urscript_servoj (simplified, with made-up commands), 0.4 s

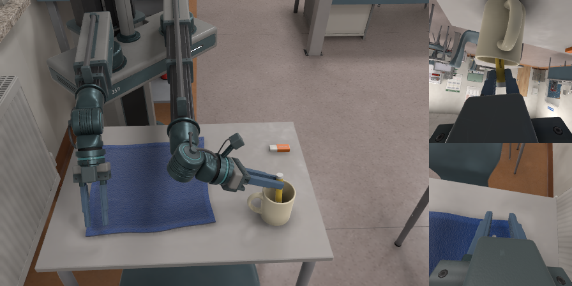R joints 37 32 18 -3 -49 4, 530 -546 810, 51 -43 -75, -64 -77 0, 29. L joints -41 203 226 -63 -94 -73, 801 -206 880, 53 72 -45, -85 48 -23, 15. Torso joints 500. Camera 1097 -738 1565, -50 53 -69, 73 68 0
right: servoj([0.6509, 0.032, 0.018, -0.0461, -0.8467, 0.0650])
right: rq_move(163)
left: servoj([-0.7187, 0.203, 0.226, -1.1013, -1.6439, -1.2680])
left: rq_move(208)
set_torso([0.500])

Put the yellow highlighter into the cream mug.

left: servoj([-0.7187, 0.204, 0.226, -1.1015, -1.6447, -1.2693])
left: rq_move(157)
